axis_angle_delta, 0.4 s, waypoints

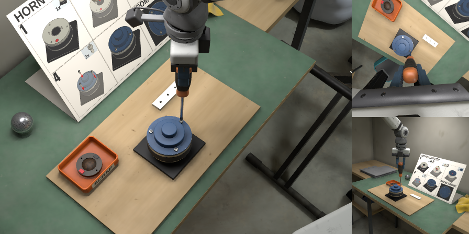R 515 215 252, 0 0 -100, 89 -46 0, 29. Camera 0 494 1014, 48 -24 -84, -45 -89 1

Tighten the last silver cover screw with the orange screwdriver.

position: 0.2 0.0 -0.1; rotation: 0.00 0.00 1.00 56.4; gripper: 0.0
